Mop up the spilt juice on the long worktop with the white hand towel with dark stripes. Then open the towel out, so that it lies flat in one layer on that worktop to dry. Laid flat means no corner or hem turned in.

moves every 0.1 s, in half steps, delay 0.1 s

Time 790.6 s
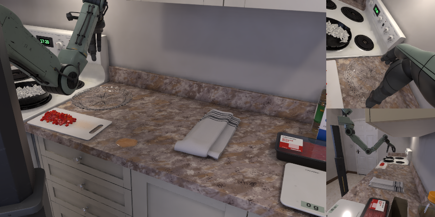C525 R422578554500600500470500595115t519487648i527625649m505626650r484626645e416575464

hold
R500504500
R500516500e500516500
R500532500e500534500
R500544500e500544498
R500550500e499544496
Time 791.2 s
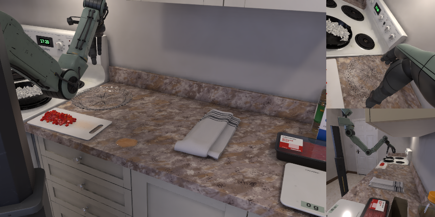C525 R422584554500600500470500595115t519487648i527625649m505626650r484626645e416581464

R500548500e499542496
R500540500e500540500
R500538500e500540500
R500538500e500540500
R500538500e500540500
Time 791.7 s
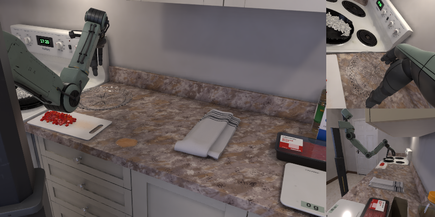C525 R422596554500600500470500595115t519487648i527625649m505626650r484626645e416593463

R500536500e500540502
R500528500e501536506
R500514500e501522506
hold
hold
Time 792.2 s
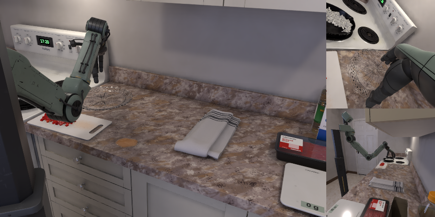C525 R422602554500600500470500595115t519487648i527625649m505626650r484626645e416600464

hold
hold
R516506490500502500500
R537510480500506500500r500499500
R559514469500508500500t500501500i500499500m500499500
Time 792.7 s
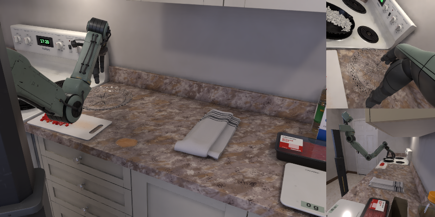C525 R426603552500600500472500596115t519487648i527625649m505626650r484626645e418601462

R573518460500510500500m500498500
R583522456500512500500t500505501i500497501m500497500r500499500
R587522455500512500500t500501501i500499501m500498500r500498500
R586522453498512500500
R586522453498512500500i500499500m500499500
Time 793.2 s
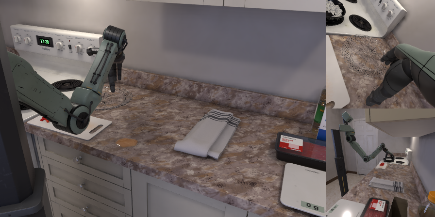C525 R449609540500600500483500599113t520490648i527622650m505623650r484624645e426606452

R586522453500512498500r500499500
R589522455500512498500t500501500i500501499m500498500r500499500
R587522455500512500500t500501501m500499500r500499500
R586522453500512500500t500502501m500498500r500498500
R586522453500512498500m500499500
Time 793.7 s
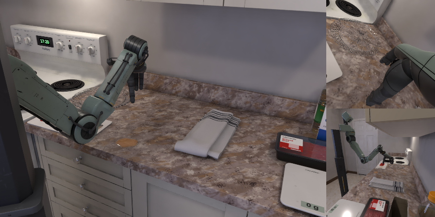C525 R473615526500600501494499600110t520490648i527617652m505621650r484622645e435608443

R587522455498512498500t500502500m500498500
R587522455498512498500t500501500m500499500r500499500
R589520455500512500500t500506501i500504499m500498500r500498500
R588522453500512500500t500501500i500506498m500499500
R586522453500512498500t500501500i500502498m500498500
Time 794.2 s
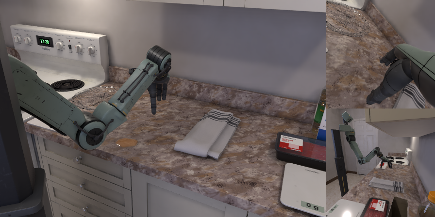C525 R497621513499600500506500600104t520495649i527618651m505619650r484620645e443607436

R586522453500512498500i500500499m500499500r500499500
R586520453500512498500t500500499i500501499m500498500r500499500
R587520455500512498500t500501500i500504498m500499500
R587522455500512498500i500505498m500498500r500498500
R588522453500512498500t500502500i501508498m500499500
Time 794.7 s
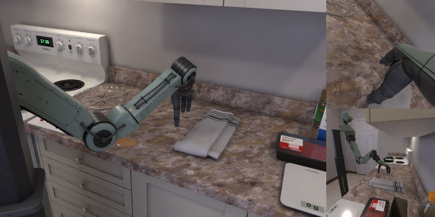C525 R521628500499600500517500599101t520495649i527613652m505617650r484618645e453604430

R586520453500512498500t500508501i500506498m500498500r500498500
R575520460502512498500t500501500i501508498m500499500
R565522468502510498500i500502498
R545526480500506498500
R525530493500504498500i500499499
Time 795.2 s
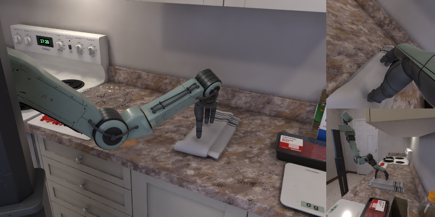C525 R540634489499600500526500596101t520497649i527618650m505616650r484617645e462598425

R513534501t500501500m500499500
R506536507t500499500i500497500m500500501
R502534508m500500501
R501532506t500499500m500501500
R501528504i500499500
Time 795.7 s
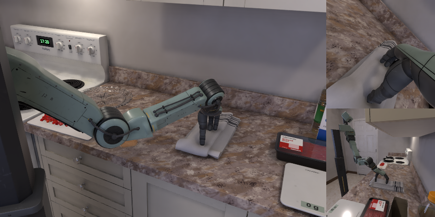C525 R543641491501600501527499596100t520495649i527616650m506613650r484615645e462598426

Rt499502500m499504500
Rr499502500
Rm499505500
Rt499503500m499506500r499503500
Rt499504500
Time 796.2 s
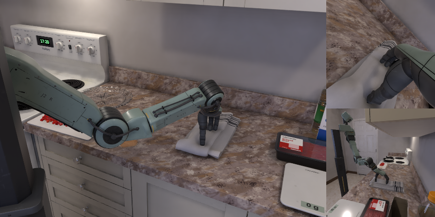C525 R543641491501600501527499596101t520495648i527616650m505614649r484615645e462598426

Rm499506500
hold
Rt500503501i500499501
Rm500506501r500502500
Rt500504501
